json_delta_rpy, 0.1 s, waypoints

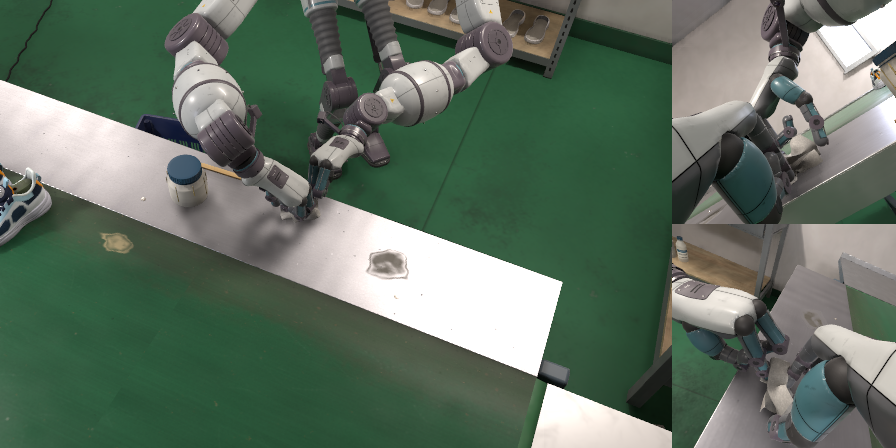R 804 -511 833, -20 9 -98, 74 66 -9, 25, tips 22 27 153, 22 89 154, 9 54 92. L 804 -458 821, 50 -52 -69, -48 50 -72, 0, tips 30 -53 100, 26 -57 153, 8 -54 93. Camera 1678 -797 1997, -55 25 -80, 37 93 4

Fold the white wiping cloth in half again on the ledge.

{"right": {"position": {"x": -2.3, "y": -4.0, "z": -1.9}, "rotation": {"roll": -0.7, "pitch": -0.3, "yaw": -0.1}, "grip": 0.20, "thumb": {"thumb_x": 0.3, "thumb_y": -0.3, "thumb_z": 0.0}, "index": {"index_x": 0.0, "index_y": -0.1, "index_z": 0.0}, "middle": {"middle_x": 0.0, "middle_y": 0.2, "middle_z": -0.8}}, "left": {"position": {"x": 1.1, "y": -0.7, "z": -3.9}, "rotation": {"roll": 0.1, "pitch": 0.4, "yaw": 0.2}, "thumb": {"thumb_x": 0.5, "thumb_y": -2.1, "thumb_z": 0.0}, "index": {"index_x": 0.0, "index_y": 3.0, "index_z": -2.0}, "middle": {"middle_x": 0.4, "middle_y": -0.4, "middle_z": -0.2}}}
